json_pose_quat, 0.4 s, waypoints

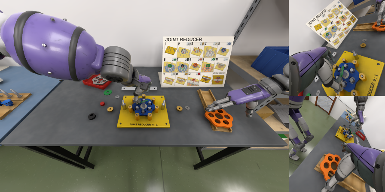R 426 -367 70, -1 -2 -100, 11 99 -2, 96, tips 25 -25 118, 27 143 98, 4 133 118, -10 35 63. L 490 4 104, 0 0 -100, -87 50 0, 37, tips 15 -12 112, 15 -83 113, 6 -43 75, -10 -40 66. Base. Head 0 45. Camera 182 0 417, 71 0 -71, 0 -100 0
{"right": {"position": [0.426, -0.367, 0.070], "rotation": [0.003, -0.054, -0.998, 0.012], "gripper": 0.096, "thumb": [0.025, -0.025, 0.118], "index": [0.027, 0.143, 0.098], "middle": [0.004, 0.133, 0.118], "ring": [-0.010, 0.035, 0.063]}, "left": {"position": [0.490, 0.004, 0.104], "rotation": [0.001, 0.500, -0.866, 0.001], "gripper": 0.037, "thumb": [0.015, -0.012, 0.112], "index": [0.015, -0.083, 0.113], "middle": [0.006, -0.043, 0.075], "ring": [-0.010, -0.040, 0.066]}, "base": [0.000, 0.000, 0.000], "head": [-0.001, 0.785]}

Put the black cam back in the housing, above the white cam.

{"right": {"position": [0.427, -0.367, 0.069], "thumb": [0.026, -0.025, 0.118], "index": [0.027, 0.144, 0.096], "ring": [-0.010, 0.035, 0.064]}, "left": {"gripper": 0.068, "thumb": [0.016, 0.011, 0.124], "index": [0.015, -0.103, 0.124]}, "head": [0.001, 0.784]}
